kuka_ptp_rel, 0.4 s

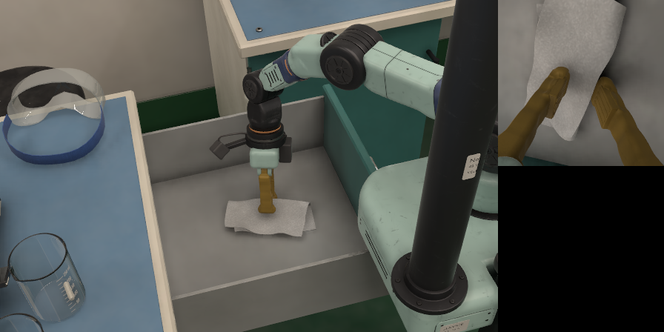R joints -38 75 59 16 56 -43, 306 257 28, -26 9 -96, 91 -31 -27, 24. Torso joints 580. Camera -449 408 889, 70 -11 -71, -23 -97 -7

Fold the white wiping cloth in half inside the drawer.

PTP_REL {A1 -4.55, A2 -6.99, A3 12.37, A4 -9.30, A5 -11.99, A6 9.93}
GRIP(32.2)
